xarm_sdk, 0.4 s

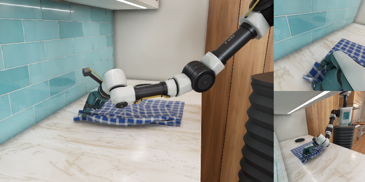R 581 -543 37, 50 -20 -84, -32 -95 4, 18, tips 15 24 125, 15 70 126, 6 44 74, -10 40 66, -22 39 60. Camera 825 321 376, -47 -84 -27, -87 49 0
arm.set_servo_cartesian([580.6, -543.3, 37.2, 177.4, -32.7, -17.0])
arm.set_gripper_position(163)
arm.move_thumb(14.8, 23.7, 124.8)
arm.move_index(15.3, 70.2, 125.7)
arm.move_middle(6.2, 43.8, 74.0)
arm.move_ring(-9.6, 40.3, 65.6)
arm.move_little(-21.6, 38.7, 60.0)

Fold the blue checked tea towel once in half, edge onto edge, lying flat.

arm.set_servo_cartesian([562.0, -535.6, 109.1, 174.3, -33.5, -17.9])
arm.set_gripper_position(204)
arm.move_thumb(14.9, 20.5, 124.9)
arm.move_index(15.1, 73.2, 125.6)
arm.move_middle(6.1, 43.8, 74.0)
arm.move_ring(-9.6, 40.4, 65.8)
arm.move_little(-21.4, 38.8, 60.1)
